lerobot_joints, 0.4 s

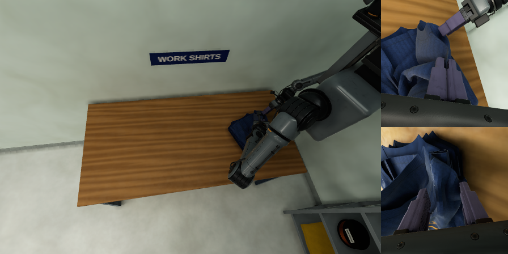R joints 30 54 -91 101 -24 -10 -68, 252 -157 114, 1 53 -85, -1 -85 -53, 46. L joints -20 44 -54 122 -5 -21 -144, 179 3 228, 31 -73 -60, -67 -62 41, 5. Torso joints 691. Base. Camera -27 792 1271, 35 -28 -89, -50 -86 8
{"right_j1.pos": 30.1, "right_j2.pos": 54.4, "right_j3.pos": -91.2, "right_j4.pos": 101.0, "right_j5.pos": -23.8, "right_j6.pos": -9.8, "right_j7.pos": -68.2, "right_grip.pos": 49, "left_j1.pos": -20.1, "left_j2.pos": 43.6, "left_j3.pos": -54.4, "left_j4.pos": 121.5, "left_j5.pos": -5.4, "left_j6.pos": -21.4, "left_j7.pos": -144.3, "left_grip.pos": 5, "t1.pos": 690.9, "forward.pos": 0.0, "left.pos": 0.0, "turn_left.pos": 0.0}

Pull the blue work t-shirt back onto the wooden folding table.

{"right_j1.pos": 29.6, "right_j2.pos": 53.0, "right_j3.pos": -91.3, "right_j4.pos": 99.4, "right_j5.pos": -23.2, "right_j6.pos": -9.8, "right_j7.pos": -68.6, "right_grip.pos": 49, "left_j1.pos": -20.1, "left_j2.pos": 43.6, "left_j3.pos": -54.4, "left_j4.pos": 121.5, "left_j5.pos": -5.4, "left_j6.pos": -21.4, "left_j7.pos": -144.3, "left_grip.pos": 6, "t1.pos": 690.9, "forward.pos": 0.1, "left.pos": 0.0, "turn_left.pos": 0.0}
